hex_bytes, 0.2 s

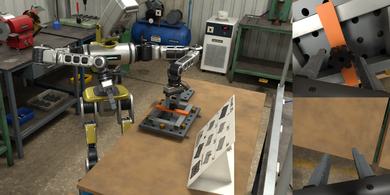R -120 681 1281, 31 88 -36, 11 -41 -90, 42. L 182 808 1568, 0 100 0, -82 0 -58, 62. Base. Camera 915, 2 44 90, 100 -4 0

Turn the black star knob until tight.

8008008008008008009EA7A27FF6658008008006F6800800800
